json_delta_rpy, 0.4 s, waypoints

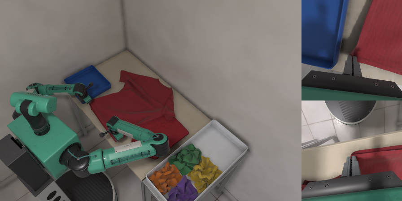R 392 -136 41, 0 0 -100, 18 98 0, 3. L 484 249 57, 25 8 -96, -15 -98 -12, 2. Base. Camera -99 -843 1543, 47 39 -79, 64 -77 0

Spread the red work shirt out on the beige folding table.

{"right": {"position": {"x": -0.9, "y": 32.2, "z": 20.4}, "rotation": {"roll": 0.0, "pitch": 0.1, "yaw": 0.0}}, "left": {"position": {"x": -2.7, "y": 24.5, "z": 41.1}, "rotation": {"roll": 8.9, "pitch": -4.5, "yaw": 2.4}, "grip": 0.03}, "base": {"forward": -0.1, "left": 0.1, "turn_left": 0.0}}
